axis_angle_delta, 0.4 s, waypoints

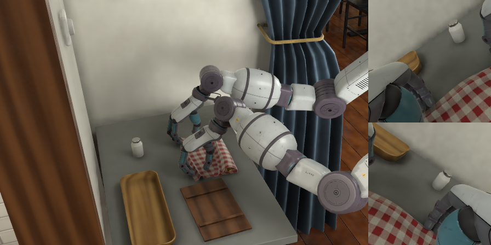R 862 -263 874, 0 -1 -100, 96 27 -1, 32, tips 22 32 153, 30 84 155, 6 85 155. L 805 -76 876, 0 0 -100, -96 -27 0, 33, tips 21 -32 153, 30 -85 154, 6 -84 154. Base. Camera 653 1311 1912, 11 -85 -52, -99 -8 -9

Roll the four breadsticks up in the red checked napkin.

right position: 0.0 0.0 -0.5; gripper: 3.3; thumb: 0.0 0.0 0.0; index: 0.0 0.0 0.0; middle: 0.0 0.1 0.0
left position: 0.0 0.0 -0.5; gripper: 3.3; thumb: 0.0 0.0 0.0; index: 0.0 0.0 0.0; middle: 0.0 0.0 0.0
